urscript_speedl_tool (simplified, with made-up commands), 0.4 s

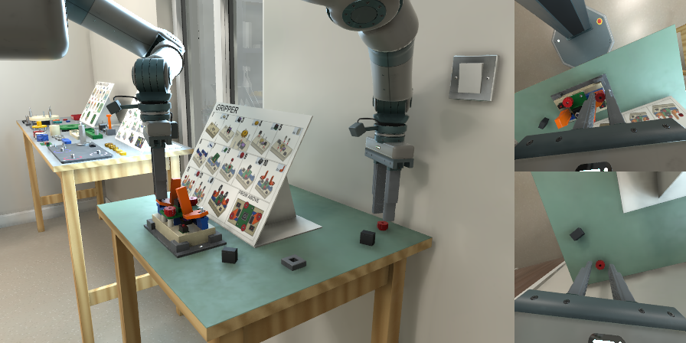R 287 324 864, 0 100 0, -20 0 98, 40. L -223 278 876, 0 100 0, -35 0 94, 23. Base. Camera 367, 0 25 97, 100 0 0

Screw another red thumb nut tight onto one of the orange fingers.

right: speedl(in_tool([0.000, 0.000, 0.000, 0.00, 0.00, 0.00]), a=5)
right: rq_move(175)
left: speedl(in_tool([-0.001, -0.003, 0.001, 0.01, 0.01, 2.06]), a=5)
left: rq_move(218)
set_base([0.000, 0.000, 0.000])
